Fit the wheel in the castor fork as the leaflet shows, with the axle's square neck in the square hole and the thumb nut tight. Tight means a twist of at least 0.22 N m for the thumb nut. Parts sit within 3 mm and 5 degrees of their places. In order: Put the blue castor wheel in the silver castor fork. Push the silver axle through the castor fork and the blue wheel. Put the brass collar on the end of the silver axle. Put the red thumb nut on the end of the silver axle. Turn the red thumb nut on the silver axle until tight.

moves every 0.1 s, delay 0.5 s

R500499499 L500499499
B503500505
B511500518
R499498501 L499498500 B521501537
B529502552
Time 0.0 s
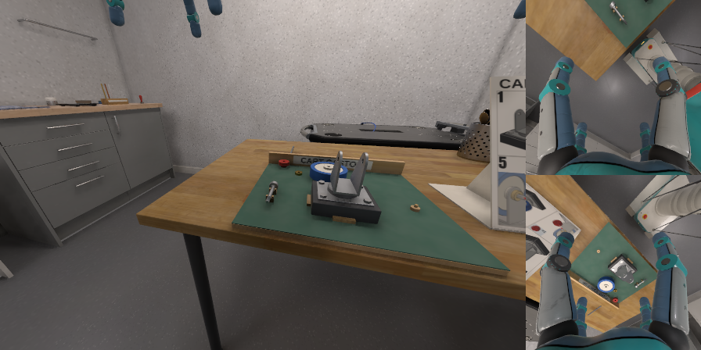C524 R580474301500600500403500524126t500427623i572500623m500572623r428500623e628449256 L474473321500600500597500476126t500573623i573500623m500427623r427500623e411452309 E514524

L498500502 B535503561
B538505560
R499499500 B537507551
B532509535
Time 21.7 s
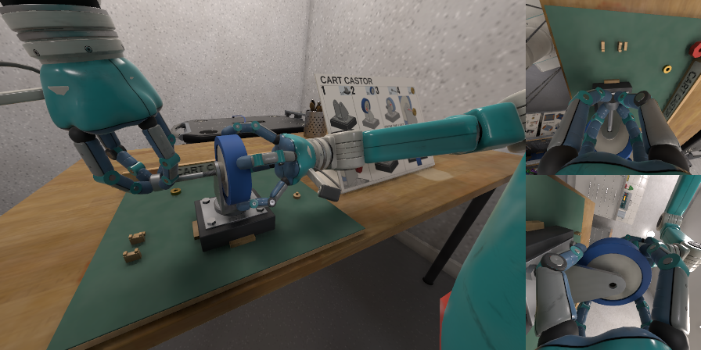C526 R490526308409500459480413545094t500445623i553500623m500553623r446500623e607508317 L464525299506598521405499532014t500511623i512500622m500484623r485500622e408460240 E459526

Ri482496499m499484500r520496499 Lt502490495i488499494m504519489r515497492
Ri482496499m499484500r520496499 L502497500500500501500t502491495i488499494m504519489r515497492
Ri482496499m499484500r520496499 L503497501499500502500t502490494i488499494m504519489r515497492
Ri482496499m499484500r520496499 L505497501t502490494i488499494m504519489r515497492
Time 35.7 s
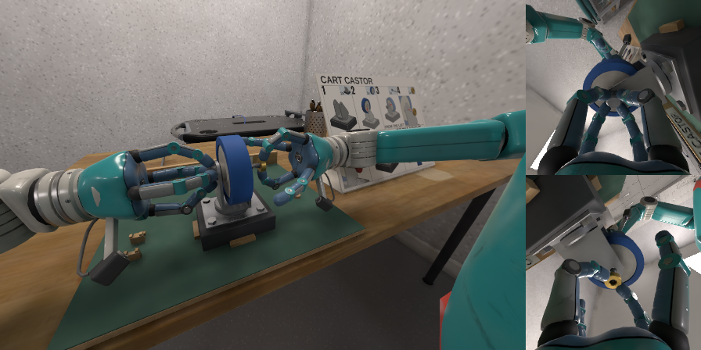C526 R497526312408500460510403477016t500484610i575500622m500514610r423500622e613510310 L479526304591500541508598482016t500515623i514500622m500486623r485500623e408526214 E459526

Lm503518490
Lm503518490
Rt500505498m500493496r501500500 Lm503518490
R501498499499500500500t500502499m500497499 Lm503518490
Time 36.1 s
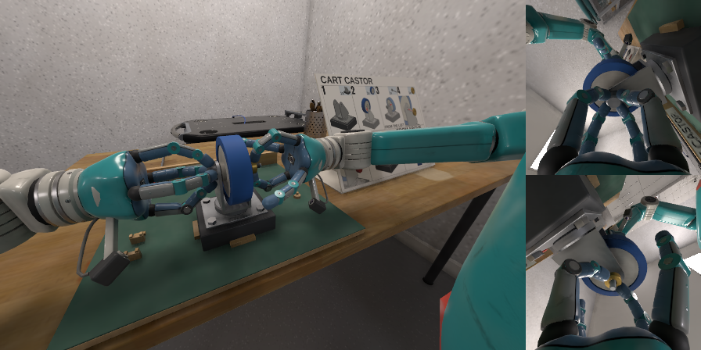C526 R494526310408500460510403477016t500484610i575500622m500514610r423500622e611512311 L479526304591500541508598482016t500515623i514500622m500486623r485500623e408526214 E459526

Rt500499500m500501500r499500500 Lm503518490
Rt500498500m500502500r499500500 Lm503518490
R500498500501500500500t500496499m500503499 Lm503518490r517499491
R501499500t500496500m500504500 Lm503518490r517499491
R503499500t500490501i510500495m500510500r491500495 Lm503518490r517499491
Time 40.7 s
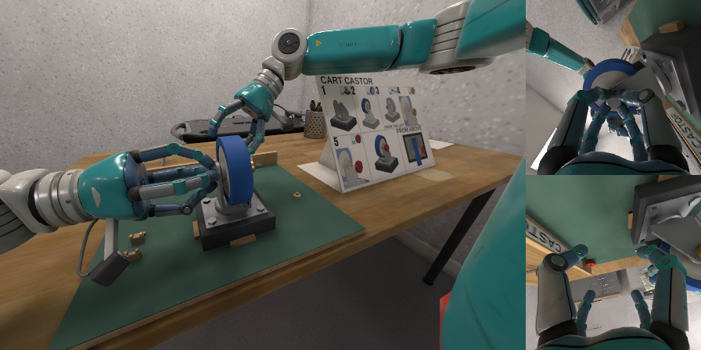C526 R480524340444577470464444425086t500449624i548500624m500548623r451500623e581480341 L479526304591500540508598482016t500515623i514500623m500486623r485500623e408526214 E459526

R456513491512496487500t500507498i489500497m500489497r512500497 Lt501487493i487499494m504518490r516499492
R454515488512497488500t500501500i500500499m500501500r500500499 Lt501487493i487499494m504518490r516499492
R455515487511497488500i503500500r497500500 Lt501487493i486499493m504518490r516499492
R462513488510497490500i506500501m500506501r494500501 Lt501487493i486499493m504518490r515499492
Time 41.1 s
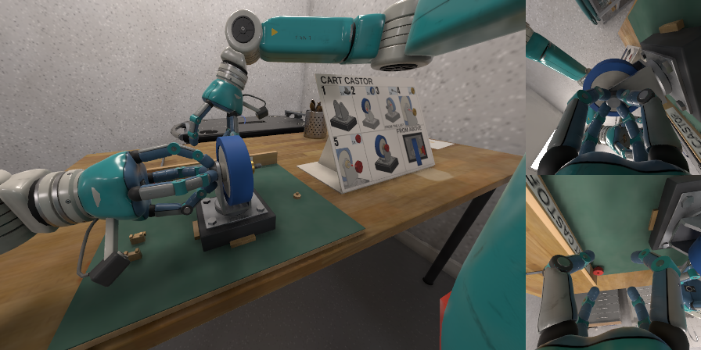C526 R468526343463591482459466415068t500458624i540500624m500540624r460500623e560478345 L480526304591500540508598482016t500515623i514500623m500486623r484500623e408526214 E459526

R471509491508498493500t500499500r497500501 Lt501487493i486499493m504518490r515499492
R482505494505499496500 Lt501487493i486499493m504518490r515499492
R489502495503499497500 Li486499493m504518489r515499492
R494501498 Lt501487492i486499493m504518489r515499492
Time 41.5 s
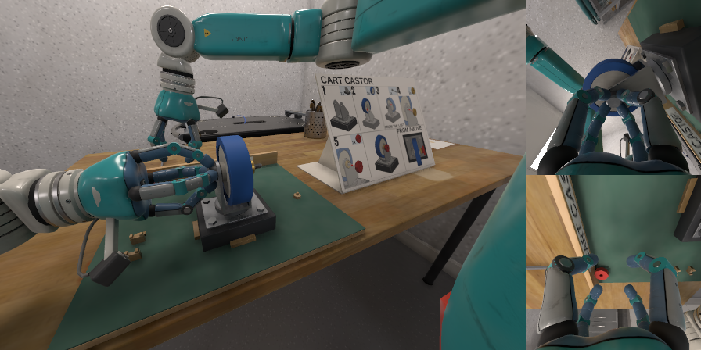C526 R450532341482598497460490409055t500464623i532500622m500532622r468500622e531478341 L480526304591500540508598482016t500515623i514500623m500486623r485500623e408526214 E459526

R496500499 Lt501487493i486499493m504518490r515499492
Lt501487493i486499493m504518490r515499492
Lt501487493i486499493m504518490r515499492
Lt501487493i486499493m504518490r515499492
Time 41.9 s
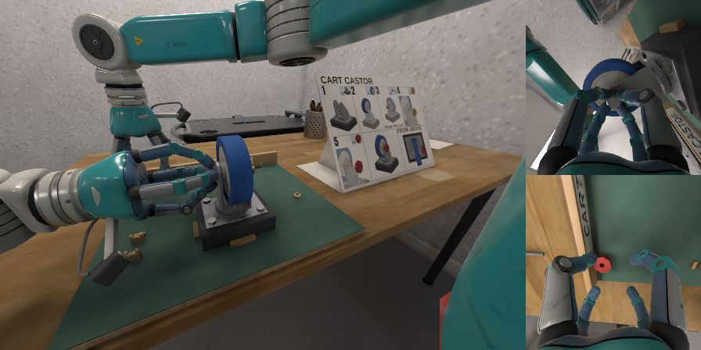C526 R436537337494600508463505407063t500462623i538500623m500538623r462500623e511478332 L479526304591500540508598482016t500515623i514500623m500486623r485500623e408526214 E459526

Lt501487493i486499493m504518490r515499492
R501500499 Lt501487493i486499493m504518490r515499492
R502507499 Lt501487493i486499493m504518490r515499492
R502515498501500500500 Lt501487493i486499493m505518490r515499492
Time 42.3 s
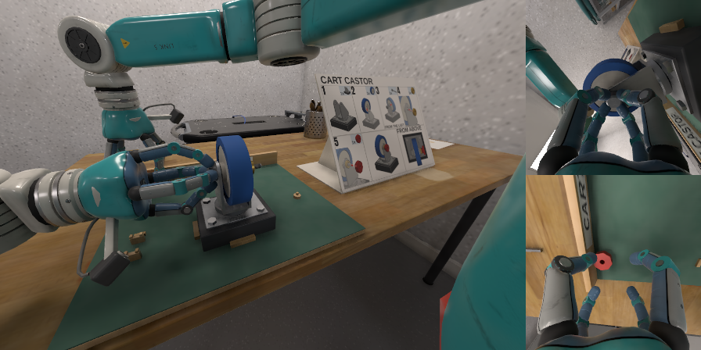C526 R434538337496600509463507407063t500462623i538500623m500538623r462500623e508478330 L480526304591500540508598482016t500515623i514500623m500486623r485500623e408526214 E459526

R502518498 Lt501487493i486499493m505518490r515499492
R502517499 Lt501487493i486499493m505518490r515499492
R502513500 Lt501487493i486499493m505518490r515499492
R501508499 Lt501487493i486499493m505518490r515499492
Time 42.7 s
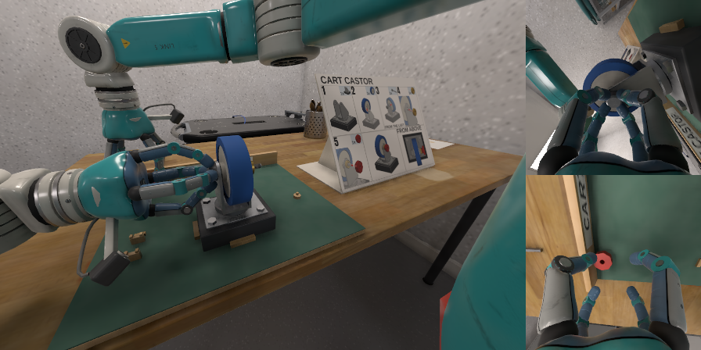C526 R434538337496600509463507407063t500462623i538500623m500538623r462500623e509478330 L480526304591500540508598482016t500515623i514500623m500486623r485500623e408526214 E459526

R500504499 Lt501487493i486499493m505518490r515499492
R500502499 Lt501487493i486499493m505518490r515499492
Lt501487493i486499493m505518490r515499493
R501499499 Lt501487493i486499493m505518490r515499493
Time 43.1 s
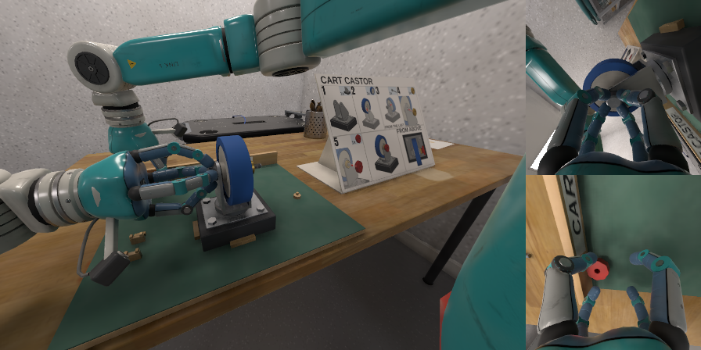C526 R435546336496599510463507407063t500462623i538500623m500538623r462500623e509482329 L480526304591500540508598482016t500515623i514500623m500486623r485500623e408526214 E459526

Rt500504500i496500500m500496500r504500500 Lt501487493i486499493m505518490r515499493
Rt500505500m500495500r505500500 Lt501487493i486499493m505518490r515499492
Rt500505500i496500500r505500500 Lt501487493i486499493m505518490r515499492
Rt500505500i496500500m500495500r505500500 Lt501487493i486499493m505518490r515499492
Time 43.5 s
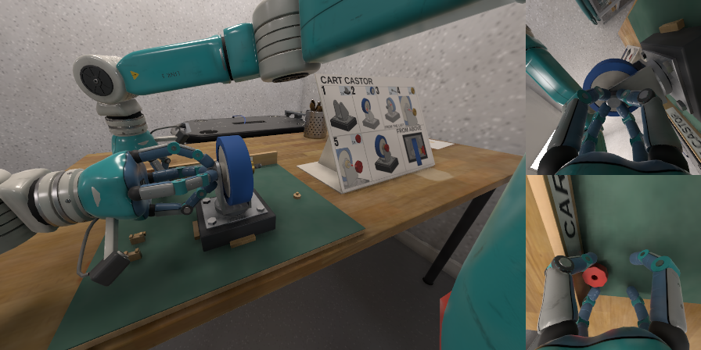C526 R435549336496599510463507407063t500462623i538500623m500538623r462500623e508484329 L480526304591500540508598482016t500515623i514500623m500486623r485500623e408526214 E459526

Rt500504500i496500500m500495500r505500500 Lt501487493i486499493m505518490r515499492
Rt500501500i499500500m500499500r501500500 Lt501487493i486499493m505518490r515499492
Rt500504499i495500499m500495499r506500499 Lt501487493i486499493m505518490r515499492
Rt500508497i491500497m500491497r511500496 Lt501487493i486499493m505518490r515499493
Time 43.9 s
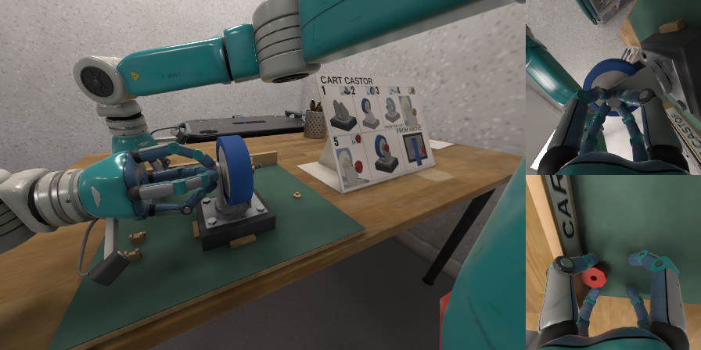C526 R435549336496599510463507407058t500465623i536500623m500536623r464500623e509484329 L480526304591500540508598482016t500515623i514500623m500486623r484500623e408526214 E459526

Rt500510497i488500497m500488496r514500496 Lt501487493i486499493m505518490r515499493
Lt501487493i486499493m505518490r515499493
Rt500510497i494500498m500494498r513500496 Lt501487493i486499493m505518490r515499492
R502497495t500508498i498500500m500499500r512500497 Lt501487493i486499493m505518490r515499492
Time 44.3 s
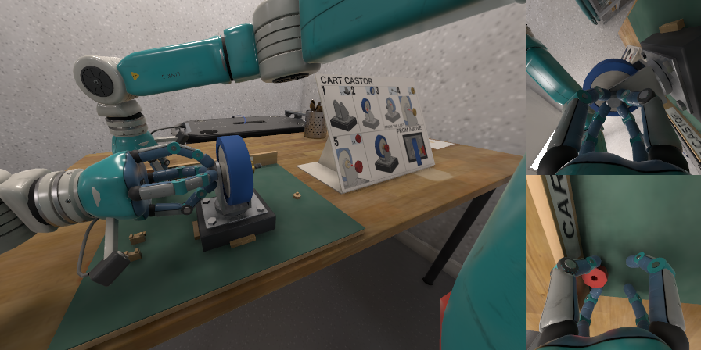C526 R435549336496599510463507407050t500468624i532500623m500531623r467500623e509484329 L480526304591500540508598482016t500515623i514500623m500486623r485500623e408526214 E459526

R504497490t500506499i502500501m500502502r509500498 Lt501487493i486499493m505518490r515499492
R507497485t500505499i505500502m500505502r507500498 Lt501487493i486499493m505518490r515499492
R508498483t500504499i506500502m500506502r505500499 Lt501487493i486499493m505518490r515499493
R507499486t500503499i506500501m500506501r504500499 Lt501487493i486499493m505518490r515499493
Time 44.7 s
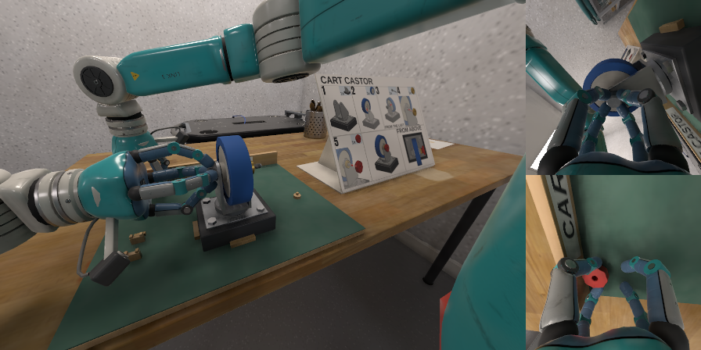C526 R435549336496599510463507407038t500470623i522500620m500521620r469500623e509484329 L480526304591500540508598482016t500515623i514500623m500486623r484500623e408526214 E459526

R505501489t500502499i505500501m500505501r503500499 Lt501487493i486499493m505518490r515499492
R503500494i504500501m500504501 Lt501487493i485499493m505518490r515499492
R502499498i502500501m500502501 Lt501487493i485499493m505518490r515499492
Rt500500499i504500501m500504501r501500500 Lt501487493i486499493m506518490r515499492
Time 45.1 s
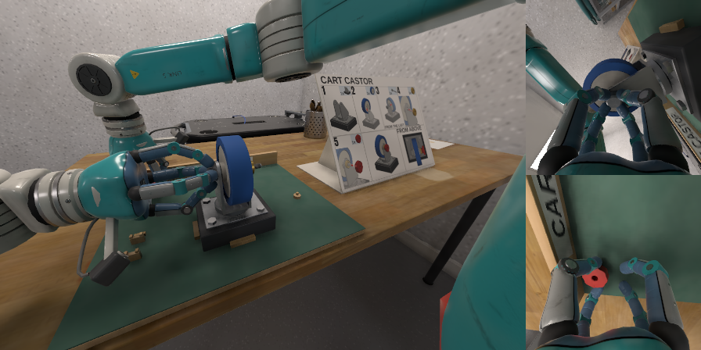C526 R436549332496599510463507407038t500470623i522500621m500521621r469500623e510484330 L480526304591500540508598482016t500515623i514500623m500486623r485500623e408526214 E459526

Rt500495500i508500501m500509501r496500500 Lt501487493i487499493m506518490r515499492
Rt500491500i511500500m500512500r492500500 Lt501487493i487499493m506518490r515499492
Rt500491500m500510500r491500500 Lt501487493i487499493m506518490r515499492
Rt500495500i506500500r494500500 Lt501487493i486499493m506518490r515499492
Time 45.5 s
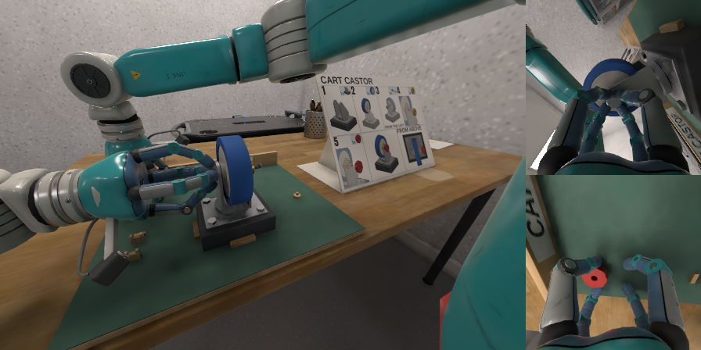C526 R438549328496599510463508407045t500469623i528500622m500527622r468500623e512484331 L480526304591500540508598482016t500515623i514500623m500486623r485500623e408526214 E459526

Lt501487493i486499493m506518490r515499492
Lt501487493i486499493m506518490r515499492
R500498500499500499500 Lt501487493i487499493m506518490r515499492
R497497505496500498500 Lt501487493i487499493m506518490r515499492
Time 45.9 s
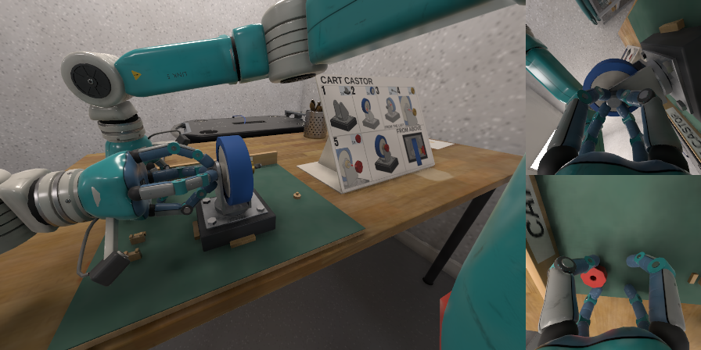C526 R439549328496599510463507407057t500464623i535500623m500534623r465500623e512484331 L480526304591500540508598482016t500515623i514500623m500486623r485500623e408526214 E459526

R494496511494500497500t500504500i496500500m500496500r504500500 Lt501487493i486499493m506518490r515499492
R494496513494500497500t500505500r505500500 Lt501487493i486499493m506518490r515499492
R495497512495500498500t500501500i497500500m500498500r503500500 Lt501487493i486499493m506518490r515499492
Rt500505500i492500499m500492499r508500499 Lt501487493i487499493m506518490r515499492
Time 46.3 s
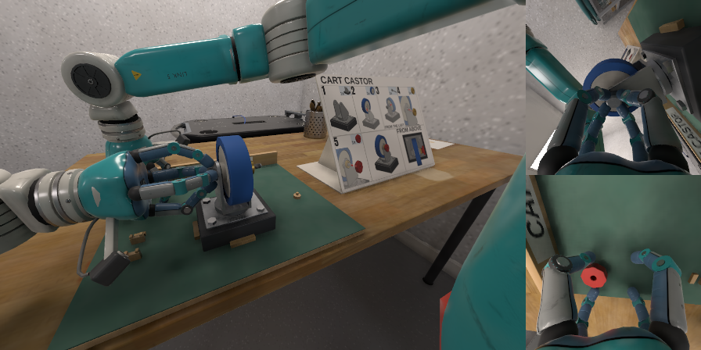C526 R439549328496599510463507407067t500459623i540500623m500540623r459500623e512484331 L480526304591500540508598482016t500515623i514500623m500486623r485500623e408526214 E459526

R500498502t500502500i497500500m500498500r502500500 Lt501487493i486499493m506518490r515499492
Rt500506499i493500499m500493499r507500499 Lt501487493i486499493m506518490r515499492
Rt500499501i502500501m500502501r498500501 Lt501487493i486499493m506518490r515499492
Rt500502501i499500501m500498501r502500501 Lt501487493i486499493m506518490r515499492
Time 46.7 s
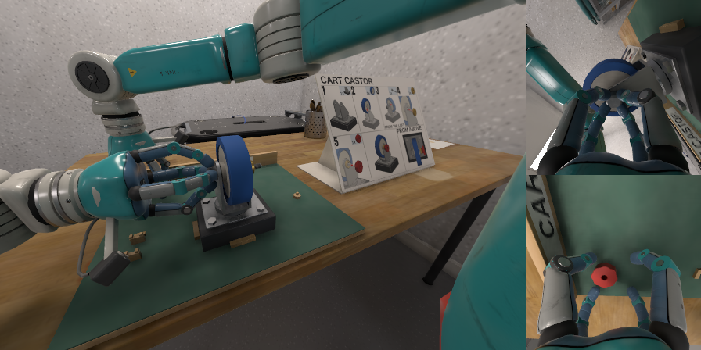C526 R437549332500600502463502407062t500462623i538500623m500538623r462500623e508484329 L480526304591500540508598482016t500515623i514500623m500486623r485500623e408526214 E459526

R501498500500500501500t500503500i496500500m500496500r504500500 Lt501487493i486499493m506518490r515499492
R501497501i496500500m500497500r503500500 Lt501487493i486499493m506518490r515499492
Rt500506500i494500500m500495500r506500500 Lt501487493i486499493m506518490r515499492
R501498500i495500500m500496500r505500500 Lt501487493i487499493m506518490r515499492
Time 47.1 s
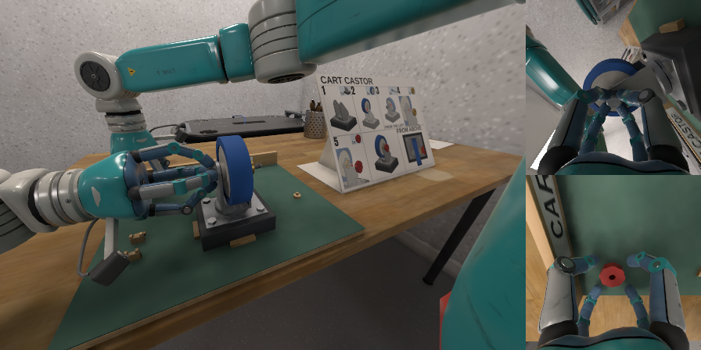C526 R436548334501600500463500407055t500466623i533500623m500534622r467500623e507484327 L480526304591500540508598482016t500515623i514500623m500486623r485500623e408526214 E459526

Rt500504500i495500500m500495500r505500500 Lt501487493i486499493m506518490r515499492
Rt500505500i495500500m500495500r505500500 Lt501487493i486499493m506518490r515499492
Rt500505500i495500500m500495500r505500500 Lt501487493i486499493m506518490r515499492
Rt500505500i495500500m500495500r505500500 Lt501487493i486499493m506518490r515499492
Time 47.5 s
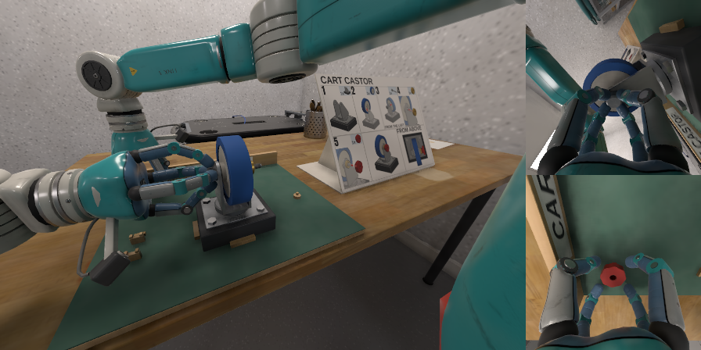C526 R436548334500600500463500407048t500469623i530500623m500531623r470500623e507484328 L480526304591500540508598482016t500515623i514500623m500486623r485500623e408526214 E459526

Rt500505500i494500500m500495500r505500500 Lt501487493i486499493m506518490r515499492
Rt500502500i498500500m500499500r502500500 Lt501487493i486499493m506518490r515499492
Rt500507497i489500495m500490496r511500495 Lt501487493i486499493m506518490r515499492
Rt500513494i480500490m500481491r520500490 Lt501487493i486499493m506518490r515499492
